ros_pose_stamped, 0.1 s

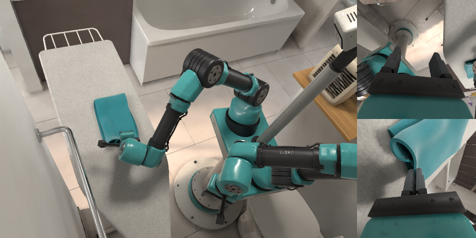R 643 -63 923, 2 -67 -75, 1 -75 67, 4. L 386 267 1075, 0 0 -100, 80 -61 0, 66. Camera 737 456 1939, -28 -48 -83, -96 22 19
right_pose: {position: {x: 0.6429, y: -0.0632, z: 0.9232}, orientation: {x: 0.934, y: 0.009, z: 0.006, w: 0.356}}
right_gripper: {position: 0.0045}
left_pose: {position: {x: 0.3859, y: 0.2673, z: 1.0749}, orientation: {x: 0.896, y: 0.444, z: 0.001, w: 0.001}}
left_gripper: {position: 0.0662}

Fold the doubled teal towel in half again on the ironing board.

right_pose: {position: {x: 0.6438, y: -0.0645, z: 0.9227}, orientation: {x: 0.934, y: 0.000, z: 0.003, w: 0.356}}
right_gripper: {position: 0.0000}
left_pose: {position: {x: 0.3858, y: 0.2672, z: 1.0750}, orientation: {x: 0.896, y: 0.444, z: 0.001, w: 0.001}}
